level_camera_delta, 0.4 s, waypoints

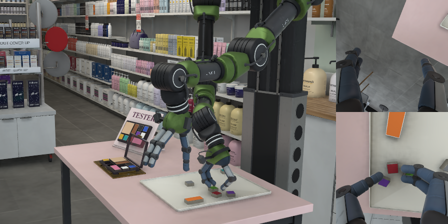R 170 547 1480, 0 100 0, -68 0 74, 34, tips 0 -26 130, 12 26 131, -12 25 130. L 5 375 1200, -21 95 -21, 68 30 67, 126, tips 0 75 145, 12 -74 147, -12 -74 147. Base. Camera 1439, 0 19 98, 100 -1 0

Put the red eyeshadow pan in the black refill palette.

R500520500t500500500i500500500m500500500 L500500500 B500500500
